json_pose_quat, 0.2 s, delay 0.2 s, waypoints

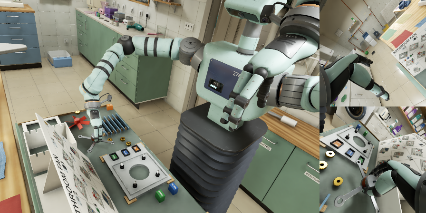R 485 -273 930, 0 0 -100, 35 94 0, 32, tips 13 15 104, 18 59 105, 3 61 105. L 510 266 1369, 0 0 -100, -100 0 0, 81, tips 13 10 103, 18 -89 104, 3 -90 105. Base. Camera 797 367 1512, -62 -60 -51, -75 65 14
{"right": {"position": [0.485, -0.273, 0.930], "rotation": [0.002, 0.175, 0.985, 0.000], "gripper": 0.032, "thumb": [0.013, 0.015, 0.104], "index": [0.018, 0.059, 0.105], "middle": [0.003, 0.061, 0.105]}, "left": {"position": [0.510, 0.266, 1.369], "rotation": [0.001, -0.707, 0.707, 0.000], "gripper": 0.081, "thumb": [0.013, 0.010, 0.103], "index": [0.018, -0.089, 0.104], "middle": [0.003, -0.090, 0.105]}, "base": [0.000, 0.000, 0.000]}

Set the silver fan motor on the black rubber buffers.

{"right": {"position": [0.457, -0.185, 0.942], "rotation": [-0.002, 0.178, 0.984, 0.001], "gripper": 0.017, "thumb": [0.015, 0.040, 0.097], "index": [0.017, 0.045, 0.100], "middle": [0.004, 0.053, 0.103]}, "left": {"position": [0.510, 0.267, 1.368], "rotation": [-0.001, -0.707, 0.707, 0.000]}, "base": [0.000, 0.001, 0.000]}
